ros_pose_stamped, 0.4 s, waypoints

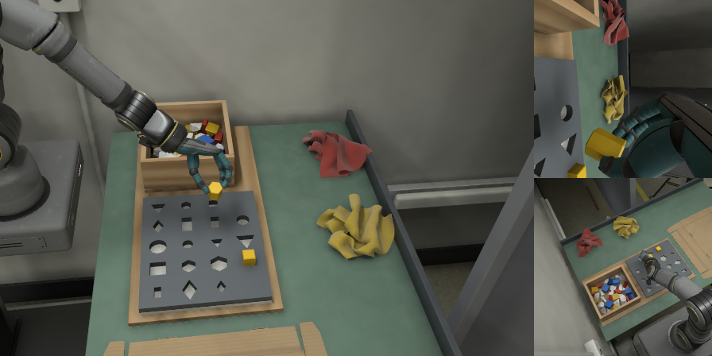R 475 -62 152, 23 -57 -79, 95 31 5, 22, tips 14 22 104, 18 56 105, 4 56 105. Base. Camera 421 -851 897, 15 72 -67, 99 -16 5
pose: {position: {x: 0.4749, y: -0.0621, z: 0.1515}, orientation: {x: 0.563, y: 0.761, z: -0.169, w: 0.274}}
gripper: {position: 0.0218}
thumb: {thumb_x: 0.0138, thumb_y: 0.0217, thumb_z: 0.1042}
index: {index_x: 0.0182, index_y: 0.0557, index_z: 0.1054}
middle: {middle_x: 0.0039, middle_y: 0.0564, middle_z: 0.1051}
base: {forward: 0.0000, left: 0.0000, turn_left: 0.000}

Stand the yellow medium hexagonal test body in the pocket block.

pose: {position: {x: 0.4197, y: -0.1530, z: 0.1031}, orientation: {x: 0.625, y: 0.623, z: -0.336, w: 0.330}}
gripper: {position: 0.0070}
thumb: {thumb_x: 0.0147, thumb_y: 0.0325, thumb_z: 0.1014}
index: {index_x: 0.0177, index_y: 0.0482, index_z: 0.1033}
middle: {middle_x: 0.0039, middle_y: 0.0543, middle_z: 0.1043}
